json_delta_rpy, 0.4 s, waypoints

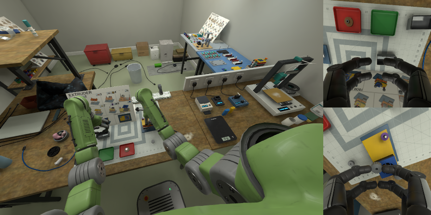R 535 -83 110, -6 -11 -99, 89 -45 0, 19, tips 19 -18 130, 18 17 131, -18 8 127, -18 -8 127. L 543 251 141, 0 -4 -100, 2 100 -4, 22, tips 18 19 131, 18 -19 131, -18 -19 131, -18 19 131. Base. Camera 108 -21 789, 60 -19 -78, -29 -96 0

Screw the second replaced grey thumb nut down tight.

{"right": {"position": {"x": 14.7, "y": -0.7, "z": 0.7}, "rotation": {"roll": 0.0, "pitch": 0.0, "yaw": 51.3}, "grip": 0.24, "thumb": {"thumb_x": 0.0, "thumb_y": -6.7, "thumb_z": 0.0}, "index": {"index_x": 0.0, "index_y": 7.3, "index_z": 0.1}, "middle": {"middle_x": 0.0, "middle_y": 9.5, "middle_z": 1.4}, "ring": {"ring_x": 0.0, "ring_y": -9.5, "ring_z": 1.4}}, "left": {"position": {"x": -0.1, "y": -0.2, "z": 0.1}, "rotation": {"roll": 0.1, "pitch": 0.0, "yaw": 0.0}, "index": {"index_x": 0.0, "index_y": 0.1, "index_z": 0.0}, "middle": {"middle_x": 0.0, "middle_y": -0.1, "middle_z": -0.1}, "ring": {"ring_x": 0.0, "ring_y": 0.1, "ring_z": -0.1}}, "base": {"forward": 0.0, "left": 0.1, "turn_left": 0.0}}
